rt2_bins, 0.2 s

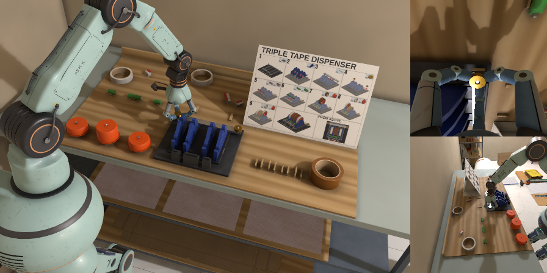R 457 -207 42, 0 0 -100, 89 -45 0, 22, tips 0 -21 132, 16 9 131, -14 10 132. Base. Camera -607 -635 1035, 69 21 -69, 32 -95 3

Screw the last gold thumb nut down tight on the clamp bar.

0 128 128 128 128 128 50 245 128 130 126 125 126 125 131 126 125 128 128 128
